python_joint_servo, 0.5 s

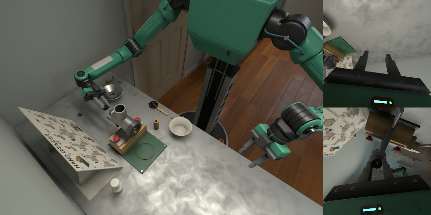R joints 21 35 -11 73 113 -83 61, 610 -291 158, 14 96 -22, -87 1 -50, 26. L joints 6 64 -5 129 66 -80 6, 483 355 263, 40 -22 -89, 53 85 2, 46. Torso joints 820. Base. Camera 889 286 864, -50 -39 -77, -63 77 2
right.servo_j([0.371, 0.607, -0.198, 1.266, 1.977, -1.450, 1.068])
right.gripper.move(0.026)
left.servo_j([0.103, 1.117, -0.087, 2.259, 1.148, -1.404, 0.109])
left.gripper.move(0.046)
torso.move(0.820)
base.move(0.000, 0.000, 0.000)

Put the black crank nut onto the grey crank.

right.servo_j([0.365, 0.604, -0.202, 1.292, 1.973, -1.439, 1.084])
right.gripper.move(0.000)
